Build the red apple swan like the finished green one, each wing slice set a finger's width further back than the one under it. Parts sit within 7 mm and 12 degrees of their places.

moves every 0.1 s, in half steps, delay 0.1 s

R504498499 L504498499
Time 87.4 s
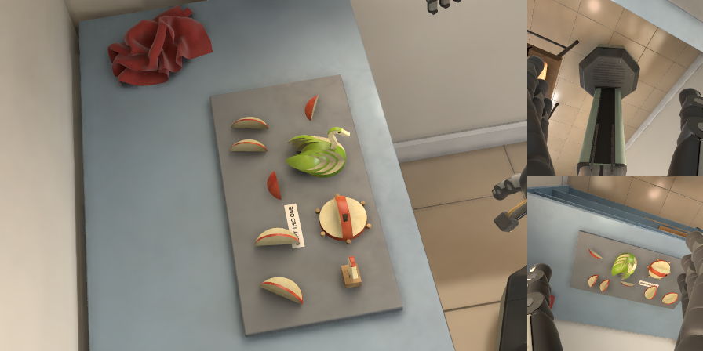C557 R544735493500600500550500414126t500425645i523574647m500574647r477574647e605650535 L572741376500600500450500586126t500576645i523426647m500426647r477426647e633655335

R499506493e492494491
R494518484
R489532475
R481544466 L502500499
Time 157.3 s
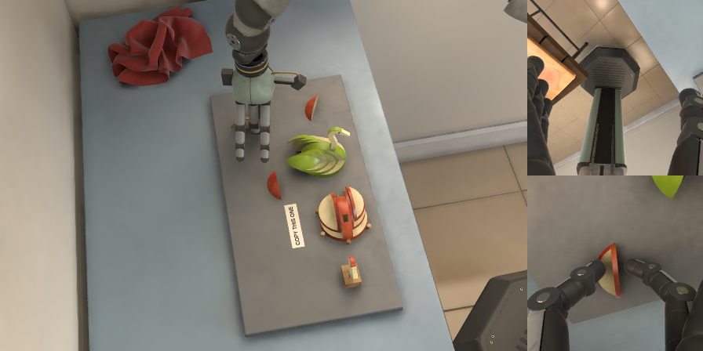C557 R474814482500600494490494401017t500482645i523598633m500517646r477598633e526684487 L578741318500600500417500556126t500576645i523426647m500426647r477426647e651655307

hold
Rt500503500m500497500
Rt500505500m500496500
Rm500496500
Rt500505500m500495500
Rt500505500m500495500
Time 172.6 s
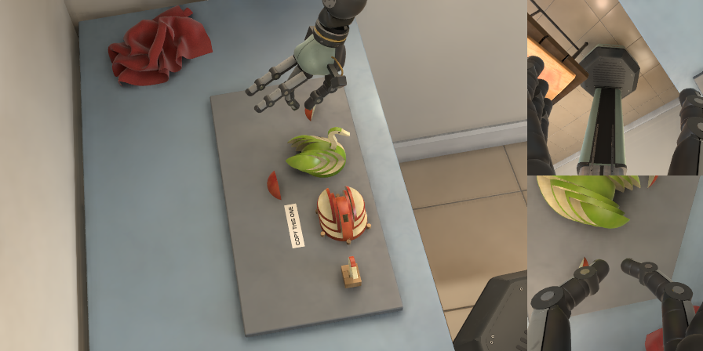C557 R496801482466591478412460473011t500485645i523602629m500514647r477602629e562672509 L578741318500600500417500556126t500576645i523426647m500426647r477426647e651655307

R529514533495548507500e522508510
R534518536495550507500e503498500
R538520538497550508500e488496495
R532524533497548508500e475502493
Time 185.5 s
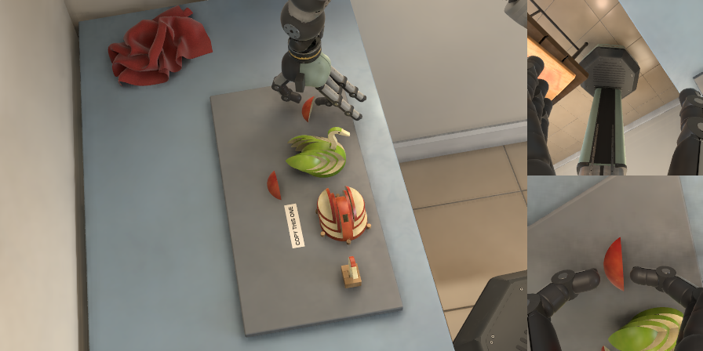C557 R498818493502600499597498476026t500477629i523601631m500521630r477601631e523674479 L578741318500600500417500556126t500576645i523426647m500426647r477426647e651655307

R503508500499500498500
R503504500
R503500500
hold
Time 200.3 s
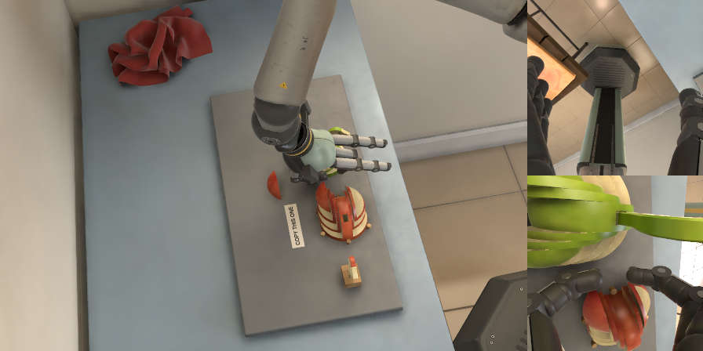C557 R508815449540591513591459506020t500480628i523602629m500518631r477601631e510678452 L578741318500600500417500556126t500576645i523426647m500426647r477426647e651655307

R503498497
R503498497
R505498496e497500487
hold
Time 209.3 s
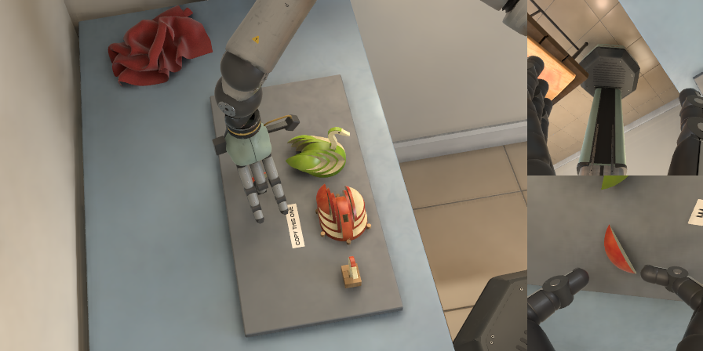C557 R471814451500600500538500407047t500466631i523603629m500531632r477601631e517684474 L578741318500600500417500556126t500576645i523426647m500426647r477426647e651655307

R505500493497470500500t500503500m500495500
R504502499497472500500t500503501m500495500
R505506503499472498500t500505502
R505510503499472498500m500498499
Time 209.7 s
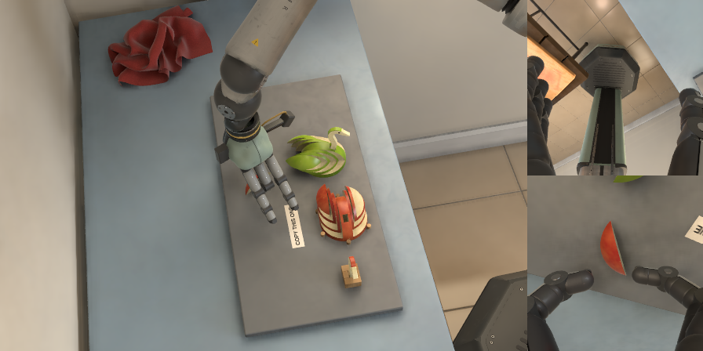C557 R471815449501600498559498420033t500472628i523603629m500522631r477601631e516685474 L578741318500600500417500556126t500576645i523426647m500426647r477426647e651655307

R507514505499478498500t500505499i500496503m500496498r500499500
R504512505499486498500t500501500i500500499m500499500r500502498
R503508503500492500500i500501499
R504504502498496501500t500501499i500500501m500497499r500502498
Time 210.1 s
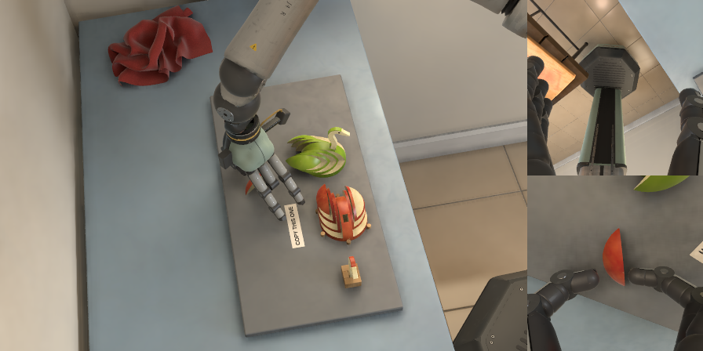C557 R471818450503600497571496429026t500476629i523600631m500520630r477599633e515687473 L578741318500600500417500556126t500576645i523426647m500426647r477426647e651655307

R506502500498498501500t500499500i500501499m500501500r500504497
R503498500500498500500t500502500
Ri500501499
Rr500504496
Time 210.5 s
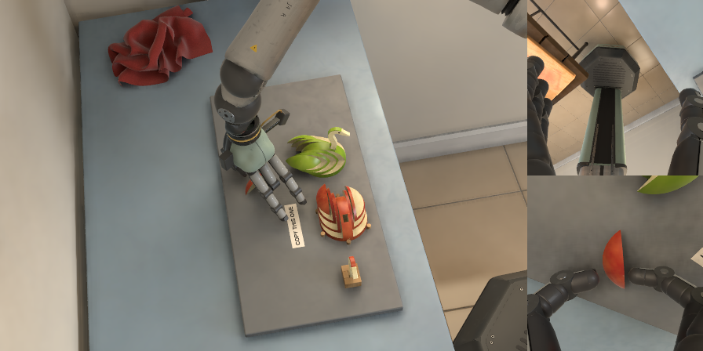C557 R471818450502600497572496431026t500476629i523601630m500520630r477600632e515688473 L578741318500600500417500556126t500576645i523426647m500426647r477426647e651655307

R504498502m500501501r500503497
R504500502
R506502500r500502498
R506504500
R504506502
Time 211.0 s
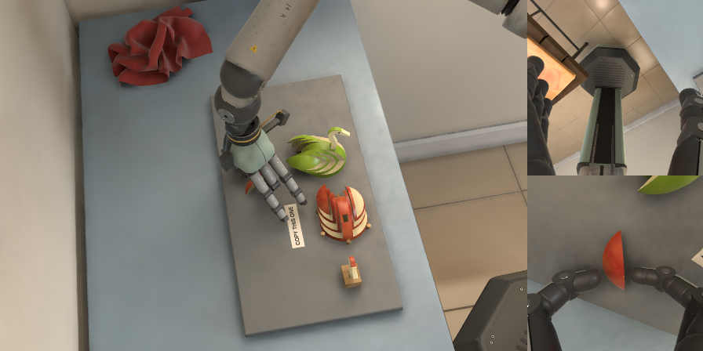C557 R471819450503600497572496431026t500478629i523602629m500521631r477600631e515688473 L578741318500600500417500556126t500576645i523426647m500426647r477426647e651655307

R504504502
hold
hold
hold
R503498500
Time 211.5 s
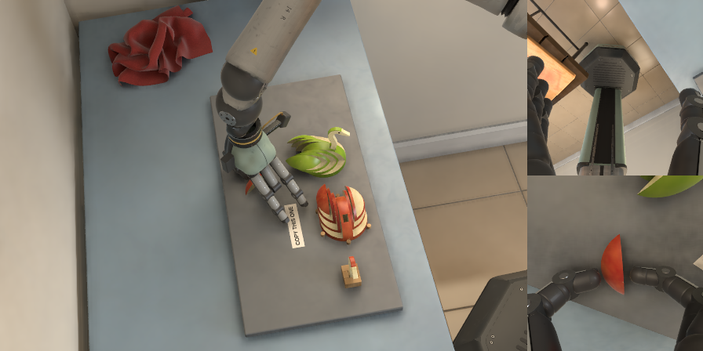C557 R472820450502600497572496431026t500478629i523602629m500521631r477599632e515689473 L578741318500600500417500556126t500576645i523426647m500426647r477426647e651655307

hold
R504500502
hold
R504500502t500499500
hold
Rt500499501
hold
Rt500501501m500498500
R503500500t500504501m500495500
Rm500495500
Rt500504501m500495500
Rm500495500
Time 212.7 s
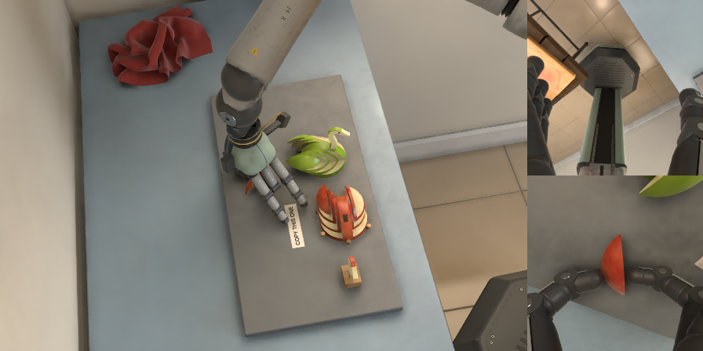C557 R471821450502600498572497431020t500480628i523602629m500518631r477599632e515690473 L578741318500600500417500556126t500576645i523426647m500426647r477426647e651655307

Rt500503501m500495500
Rt500500501m500498500
Rt500500499i500499501m500497498
Rt500501498i500495505m500495497r500499501
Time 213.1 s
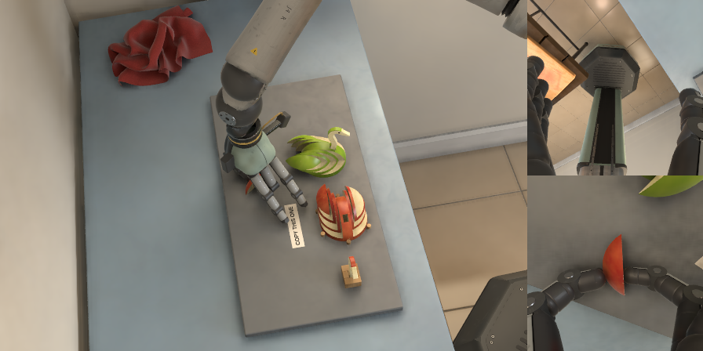C557 R471820450502600498572497431015t500482629i523602629m500514631r477599632e515690473 L578741318500600500417500556126t500576645i523426647m500426647r477426647e651655307

Ri500494505m500496497r500496503
Rt500503499i500494505m500495498r500495504
R504500502i500494505m500496499r500495504
Ri500494505m500497500r500494504
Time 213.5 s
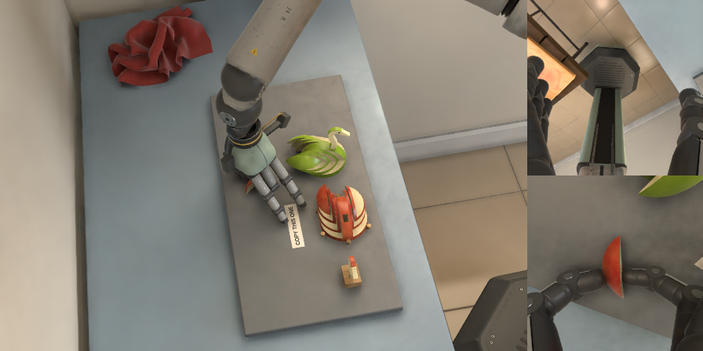C557 R472821450502600498572497431013t500482628i523598633m500512629r477597634e515690474 L578741318500600500417500556126t500576645i523426647m500426647r477426647e651655307

R503502500i500493505r500495504
Rt500503499i500496503
Ri500496503m500497499r500495504
Rt500504499i500496503r500496502
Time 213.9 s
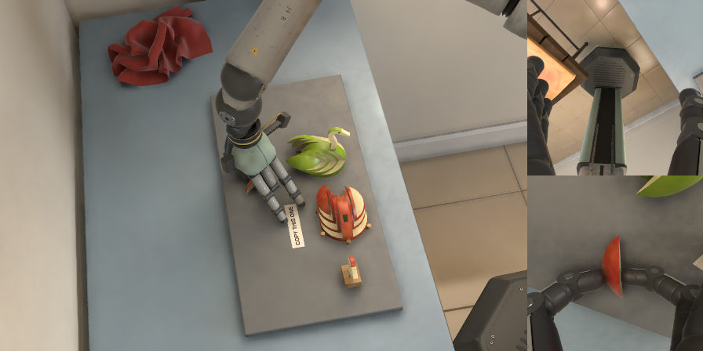C557 R472821450503600497572496431012t500482628i523595636m500512630r477595636e515690474 L578741318500600500417500556126t500576645i523426647m500426647r477426647e651655307

hold
hold
R501496502t500503499i500497502r500493504
R503494503
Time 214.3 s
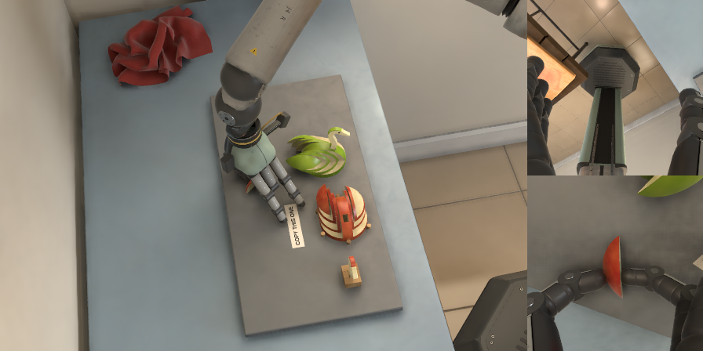C557 R472821450503600497572495431012t500482628i523594636m500512630r477594636e515690474 L578741318500600500417500556126t500576645i523426647m500426647r477426647e651655307

R503490503
R504486502t500503499i500497502m500496500r500494504
R503484500t500503499i500497502r500494503
R503484500t500503499i500497502m500497499r500494503
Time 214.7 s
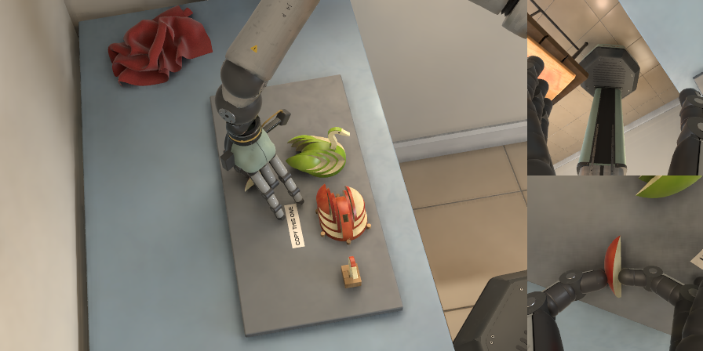C557 R472819450503600497572496430009t500484628i523591638m500510630r477588640e515688473 L578741318500600500417500556126t500576645i523426647m500426647r477426647e651655307

R503488500t500504499m500496498
Ri500498501
hold
hold
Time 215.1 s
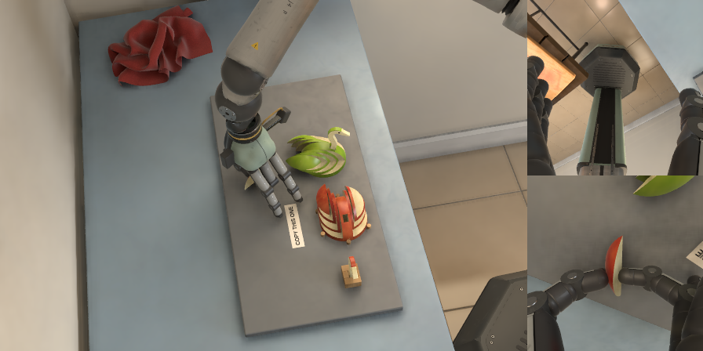C557 R472817450503600497572496431007t500485628i523588640m500510631r477582642e515686473 L578741318500600500417500556126t500576645i523426647m500426647r477426647e651655307

Ri500498501m500495498
Ri500497501e503520516
Re507528526
Ri500497501e507530523
Re506526519
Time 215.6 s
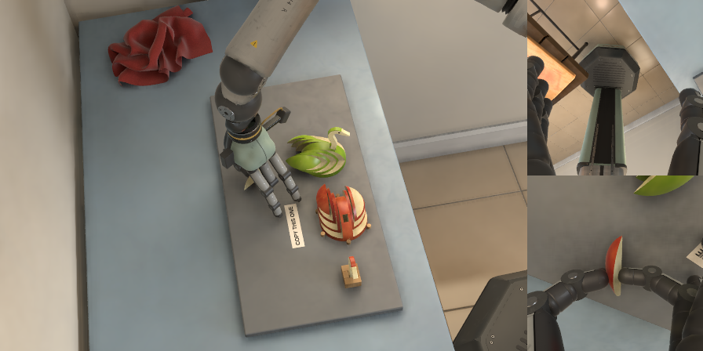C557 R472817450503600497572496430007t500485628i523585642m500510631r477582643e516688476 L578741318500600500417500556126t500576645i523426647m500426647r477426647e651655307

Re506526516
Re505524515
hold
Re504522510
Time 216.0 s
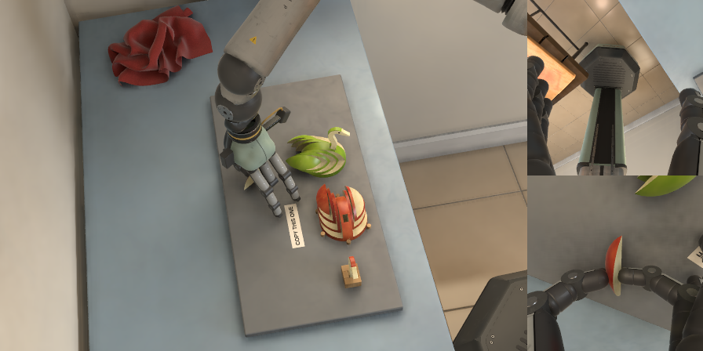C557 R472817450503600497572496431007t500485628i523583642m500510631r477582643e518693480 L578741318500600500417500556126t500576645i523426647m500426647r477426647e651655307

hold
Re504522510
hold
Re502524506
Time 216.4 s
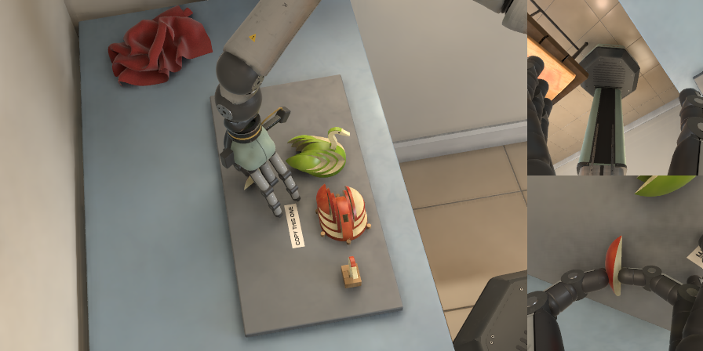C557 R472817450502600497572496431007t500485628i523583642m500510631r477582643e519695482 L578741318500600500417500556126t500576645i523426647m500426647r477426647e651655307

hold
Re501518504
hold
Re500516503
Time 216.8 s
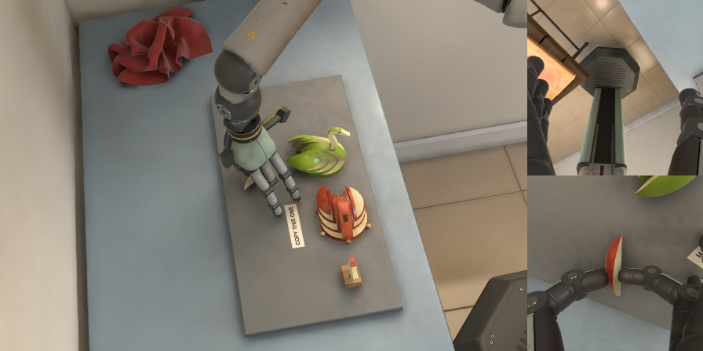C557 R472817450503600497572496431007t500485628i523583642m500510631r477582643e520698484 L578741318500600500417500556126t500576645i523426647m500426647r477426647e651655307

hold
Re501516502
hold
Re500516503
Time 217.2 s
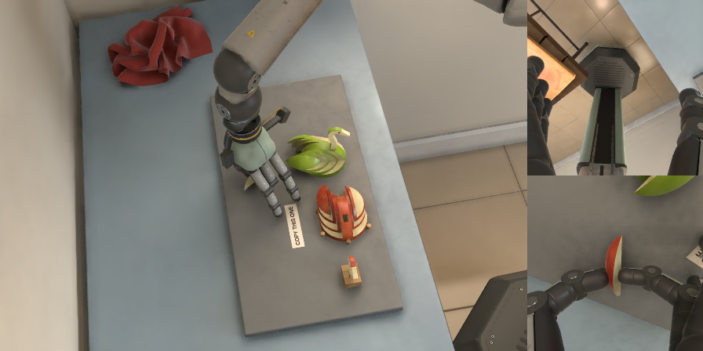C557 R472817450503600497572496431007t500485628i523583642m500510631r477582643e521701485 L578741318500600500417500556126t500576645i523426647m500426647r477426647e651655307

hold
Re500518500
R504492502502504499500
R502480499500508500500
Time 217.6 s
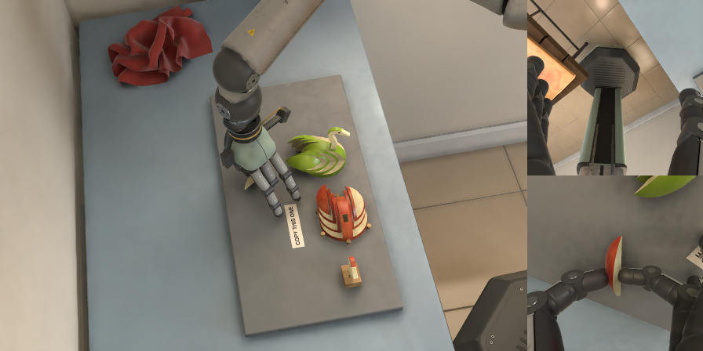C557 R472817450503600498572496431007t500485628i523583642m500510631r477582643e521703486 L578741318500600500417500556126t500576645i523426647m500426647r477426647e651655307

R505470503501512502500
R508462501500516500500
R509462498499520498500
R510468499497526500500
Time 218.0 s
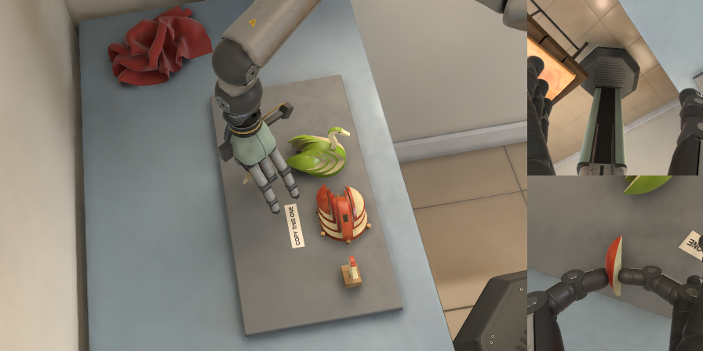C557 R472812450502600497566497425007t500485628i523583642m500510631r477582643e523702489 L578741318500600500417500556126t500576645i523426647m500426647r477426647e651655307

R512472495497530500500
R516476497496534498500
R517480496496534498500
R519480494494534500500e516500518
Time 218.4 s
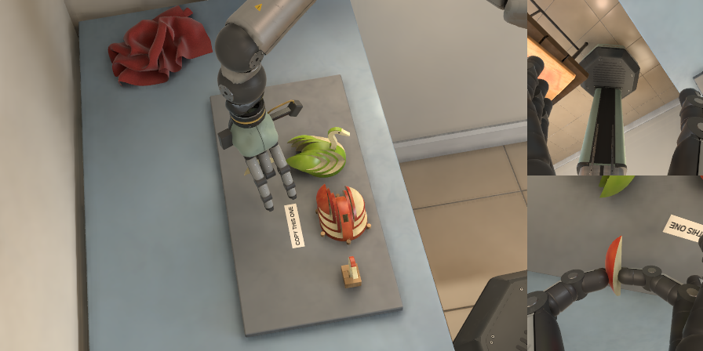C557 R474806449502600495547494412007t500485628i523583642m500510631r477582643e526700492 L578741318500600500417500556126t500576645i523426647m500426647r477426647e651655307

R520482493494534500500
R523484493496532498500
R525488492496532498500
R523490490494534500500
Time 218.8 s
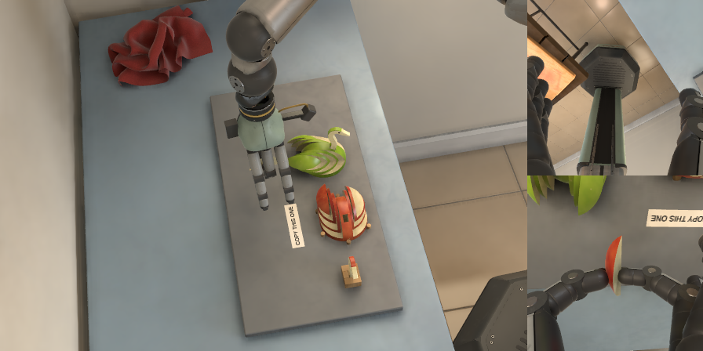C557 R478803448501600491524491403007t500485628i523583642m500510631r477582643e530699496 L578741318500600500417500556126t500576645i523426647m500426647r477426647e651655307

R526492493494534500500
R529494494493534501500
R530494492493532504500
R533494492493532504500
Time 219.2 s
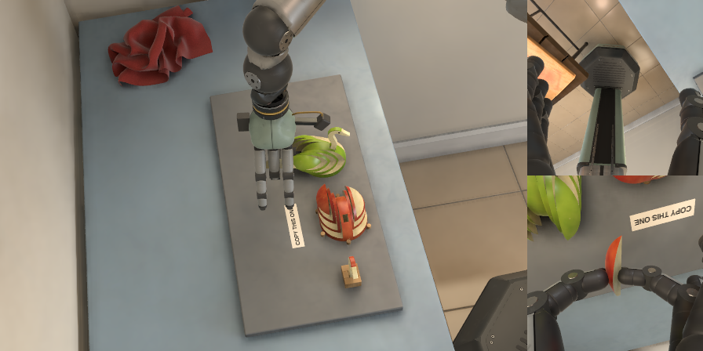C557 R483801446498599487498487401007t500485628i523583642m500510631r477582643e535698500 L578741318500600500417500556126t500576645i523426647m500426647r477426647e651655307

R535496491493534504500e530504522
R537498491493534504500
R539496493493532504500
R539494493491532502500
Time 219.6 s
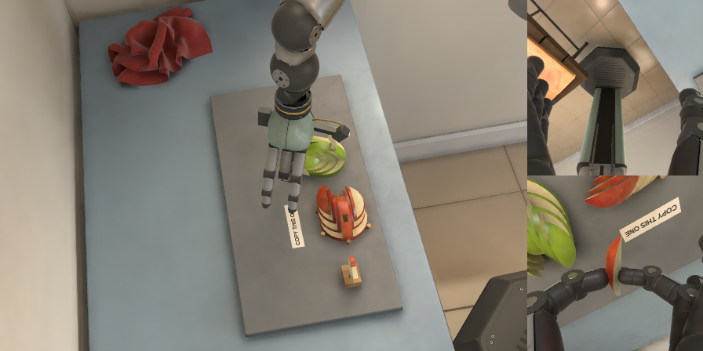C557 R489801444492598484477482404007t500485628i523583642m500510631r477582643e542698506 L578741318500600500417500556126t500576645i523426647m500426647r477426647e651656307

R540496491491534502500
R539498490493534504500e524506516
R537498491494532502500
R536498493493532504500
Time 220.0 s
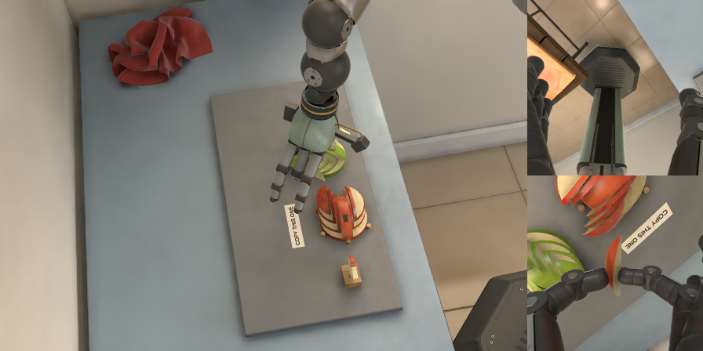C557 R498800442485597481452476416007t500485628i523583642m500510631r477582643e549698510 L578741318500600500417500556126t500576645i523426647m500426647r477426647e651655307

R537500497494532505500
R539498496495532507500
R540500494495534507500e522508510
R540504494497534508500
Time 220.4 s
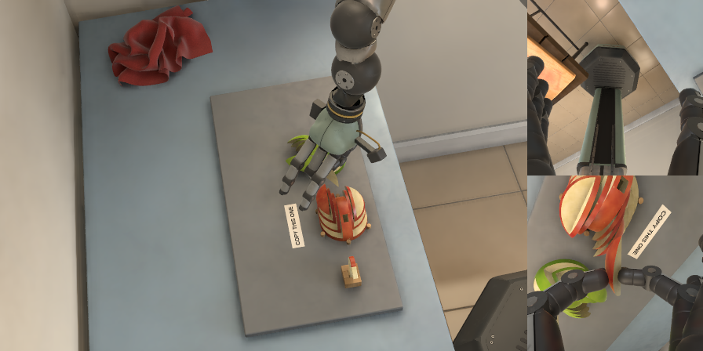C557 R504800440478596481436471429007t500485628i523583642m500510631r477582643e554698513 L578741318500600500417500556126t500576645i523426647m500426647r477426647e651655307

R539504496497532508500
R537506494495532510500
R531508497495528507500e503514503
R521504497497522505500e503522503
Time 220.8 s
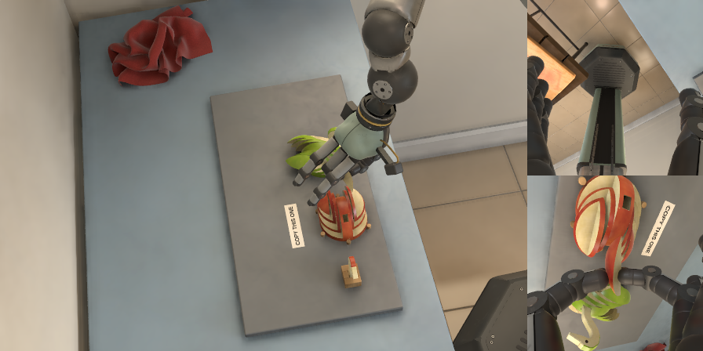C557 R513802439466593486421464451007t500485628i523583642m500510631r477582643e557699514 L578741318500600500417500556126t500576645i523426647m500426647r477426647e651655307

R513502502498518504500e519550510
R511504501498516504500e542594511
R513510502498518504500e556626507
R514514498498516504500e556632494
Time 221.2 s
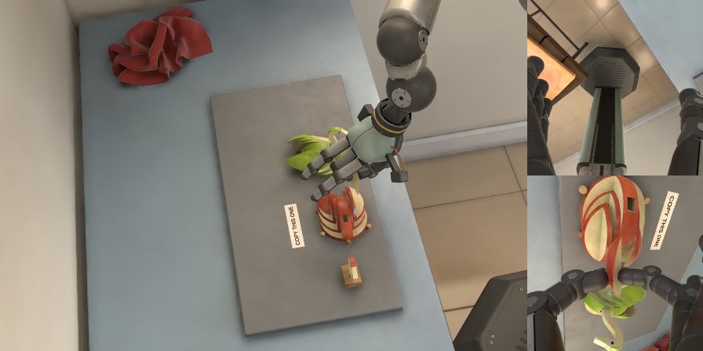C557 R516803439461592489416460464007t500485628i523583642m500510631r477582643e562711516 L578741318500600500417500556126t500576645i523426647m500426647r477426647e651656307

R513518494500512503500e534590487
R512520495501508502500
R507520499500506500500e496502498
R504516502500506500500
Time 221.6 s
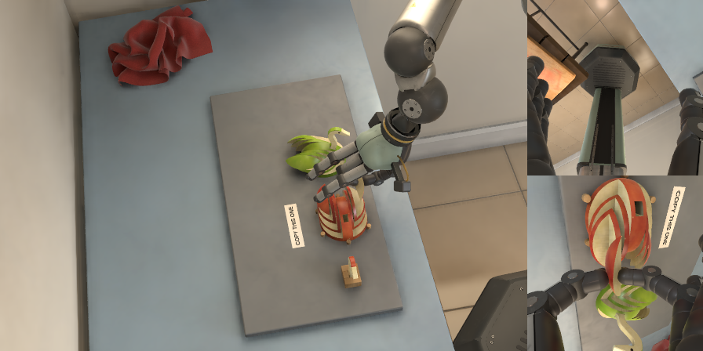C557 R518807438458591493414458473007t500485628i523583642m500510631r477582643e571731515 L578741318500600500417500556126t500576645i523426647m500426647r477426647e651655307

R503506503e493490501
hold
R503498500
hold
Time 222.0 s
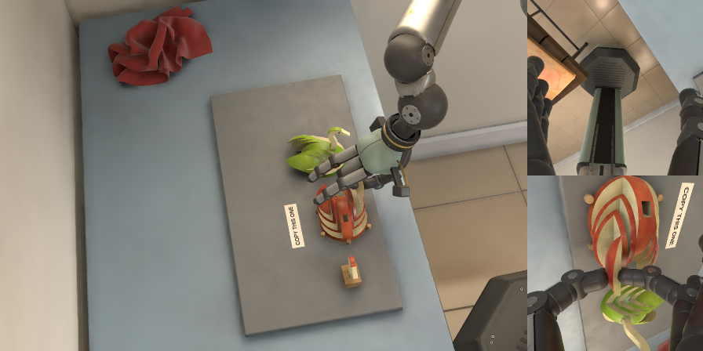C557 R518809439458591494413458475007t500485628i523583642m500510631r477582643e570729515 L578741318500600500417500556126t500576645i523426647m500426647r477426647e651655307

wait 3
R501498502
hold
hold
R503500500498500501500e496494501
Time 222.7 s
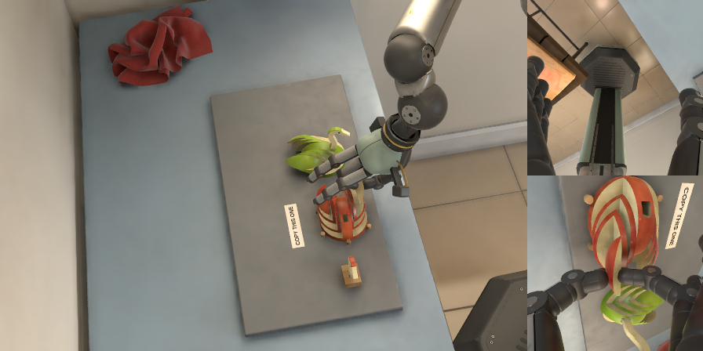C557 R518809438458591494413458475007t500485628i523583642m500510631r477582643e570729515 L578741318500600500417500556126t500576645i523426647m500426647r477426647e651655307

R501502502
R501506502500502503500e490488501
R501506502
R503506500e492488499
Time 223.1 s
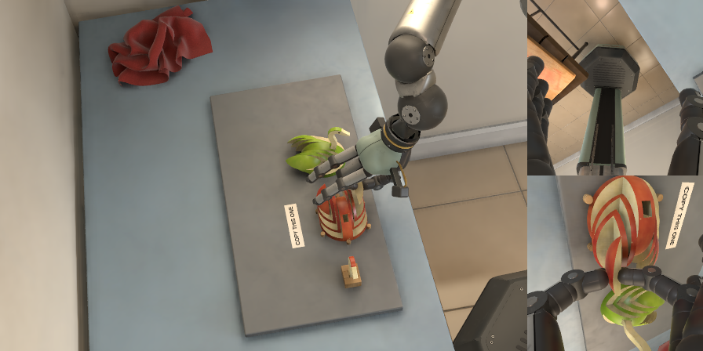C557 R518810439457590494413457476007t500485628i523583642m500510631r477582643e569728515 L578741318500600500417500556126t500576645i523426647m500426647r477426647e651655307

R501506502e490484501
R501504502500502500500e487484501
R503502500498502501500e489488499
R503500500
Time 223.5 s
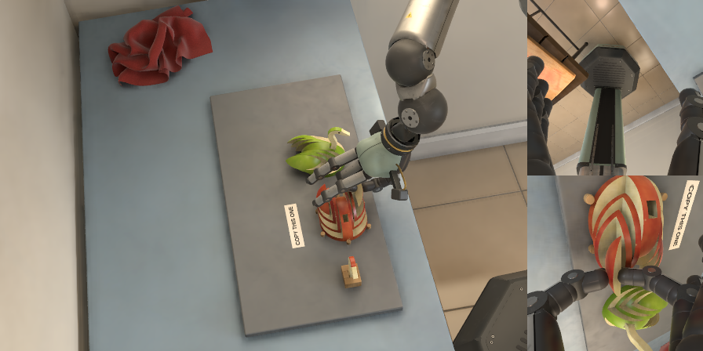C557 R518812439457590494413457476007t500485628i523583642m500510631r477582643e567725516 L578741318500600500417500556126t500576645i523426647m500426647r477426647e651655307

hold
hold
hold
Ri500499501m500496498
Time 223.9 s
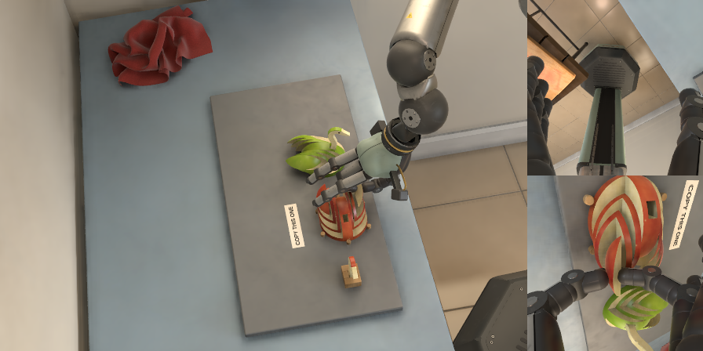C557 R518812439456590494413456477007t500485628i523583642m500510631r477582643e567724516 L578741318500600500417500556126t500576645i523426647m500426647r477426647e651656307

Rt500501500i500499500m500499500e490490498
R503500500t500499500i500500499m500501500
Ri500501500
Rt500498500i500501500m500501500
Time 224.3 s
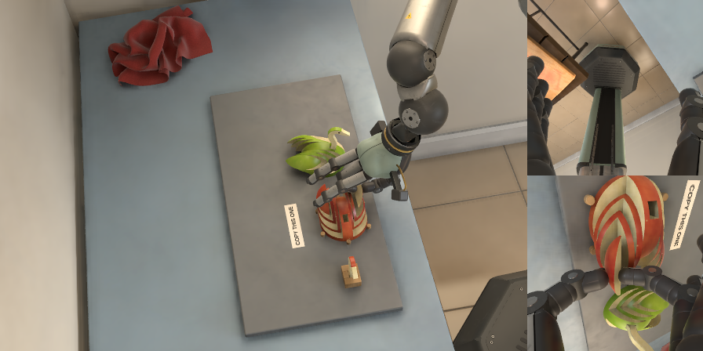C557 R518812439457590494413456477008t500485629i523582642m500511631r477582643e566723516 L578741318500600500417500556126t500576645i523426647m500426647r477426647e651655307

Rm500501500
Rt500496500m500503500
R501498502t500495500i500506496m500507500r500507496
Ri500512492r500513492
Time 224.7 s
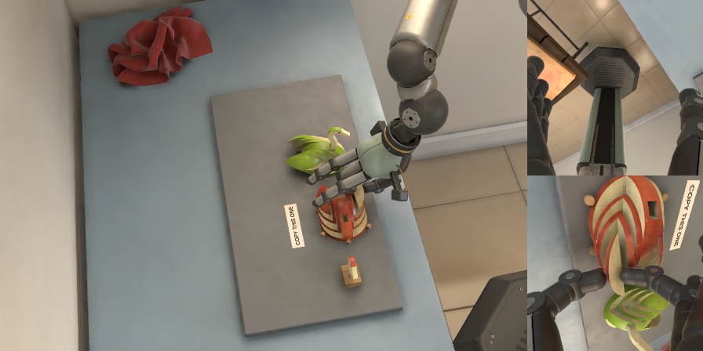C557 R518812439456590494413456477012t500482629i523583642m500512631r477582643e566723516 L578741318500600500417500556126t500576645i523426647m500426647r477426647e651656307

Rt500498500i500515490r500515491
Ri500513491r500513492
Rt500501500i500509494r500509494
Ri500505496r500505496
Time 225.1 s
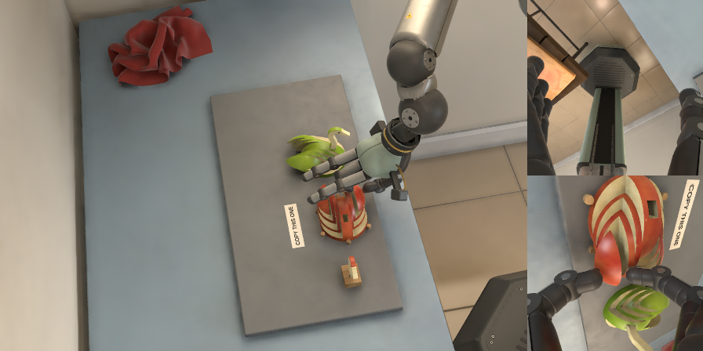C557 R518812439456590494413456477020t500479628i523597633m500518631r477597634e566723516 L578741318500600500417500556126t500576645i523426647m500426647r477426647e651656307

hold
Ri500501499r500501499
Rr500502498
hold
hold
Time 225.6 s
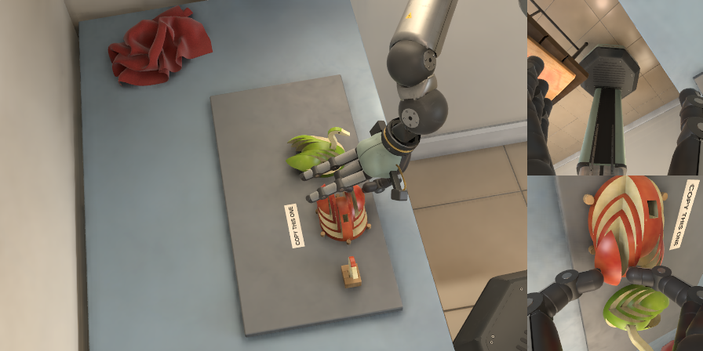C557 R518812439456590494413456477020t500480629i523602629m500518631r477601631e566723516 L578741318500600500417500556126t500576645i523426647m500426647r477426647e651656307

Re479480494
Re459458493
Re451448487
Re451448487
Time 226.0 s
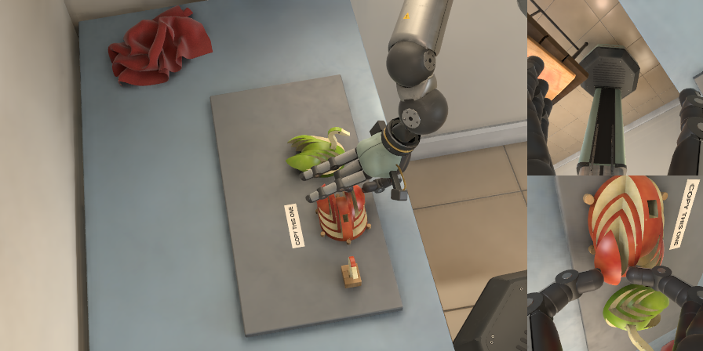C557 R518812439457590494413456477020t500480629i523602629m500518631r477601631e562718515 L578741318500600500417500556126t500576645i523426647m500426647r477426647e651656307

Re453448483
Re455454481
Re458458479
Re459462477
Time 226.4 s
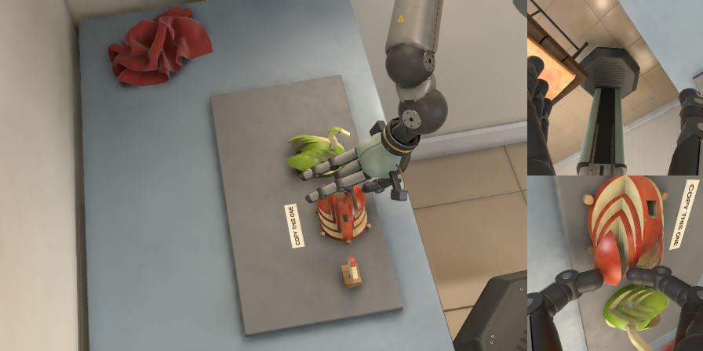C557 R518812439457590494413456477020t500480629i523602629m500518631r477601631e552707512 L578741318500600500417500556126t500576645i523426647m500426647r477426647e651656307

Re462464477
Re462470477
Re462470475
Re461470470
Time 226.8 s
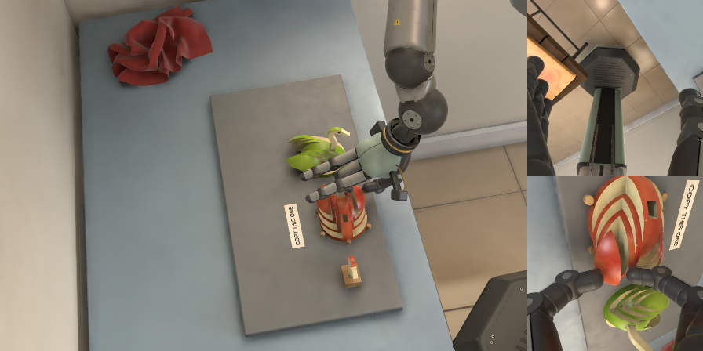C557 R518812439457590494413456477020t500480629i523602629m500518631r477601631e545700508 L578741318500600500417500556126t500576645i523426647m500426647r477426647e651655307

Re465474472
Re471478475
Re467476471
Re471480472
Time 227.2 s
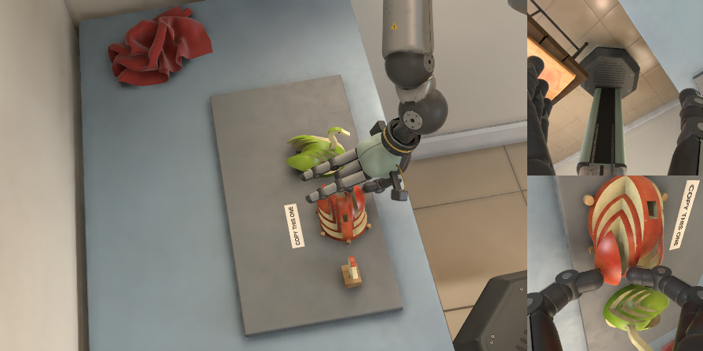C557 R518812439457590494413456477020t500480629i523602629m500518631r477601631e538694502 L578741318500600500417500556126t500576645i523426647m500426647r477426647e651655307

Re479486476
Re479486476
Re479486476
Re479486476
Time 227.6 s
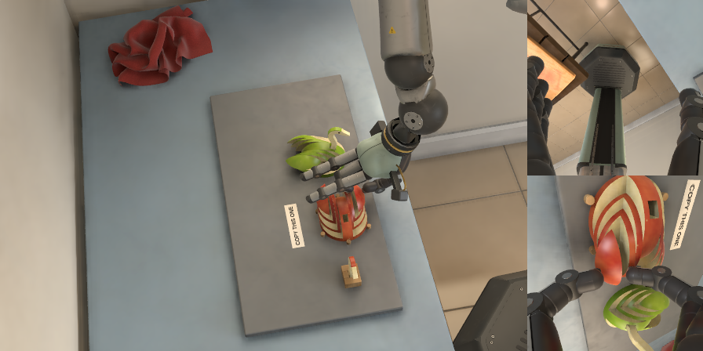C557 R518812439457590494413456477020t500480629i523602629m500518631r477601631e533689497 L578741318500600500417500556126t500576645i523426647m500426647r477426647e651655307

Re479488476
Re482488476
Re482490476
R504498499500500506500e483496478
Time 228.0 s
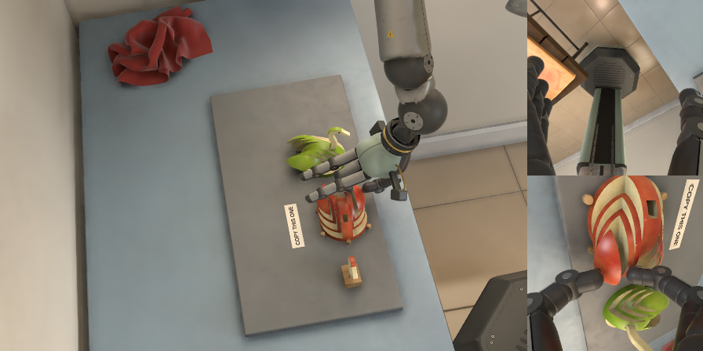C557 R518812439457590494413456477020t500480629i523602629m500518631r477601631e528686492 L578741318500600500417500556126t500576645i523426647m500426647r477426647e651655307

R505496496498500513500
R505496496497500518500
R503494497497500518500
R500496500498500515500
